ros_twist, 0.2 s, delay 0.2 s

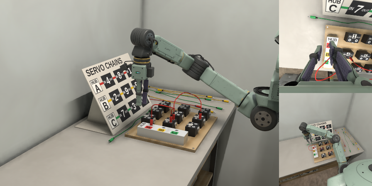R 683 280 170, 0 0 -100, 10 -100 0, 22. Base. Camera 175 1448 604, 38 -87 -30, -91 -41 3

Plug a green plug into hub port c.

twist: {linear: {x: 0.026, y: 0.028, z: -0.009}, angular: {x: 0.00, y: 0.00, z: 0.70}}
gripper: {position: 0.022}
cmd_vel: {linear: {x: 0.000, y: 0.000}, angular: {z: 0.00}}
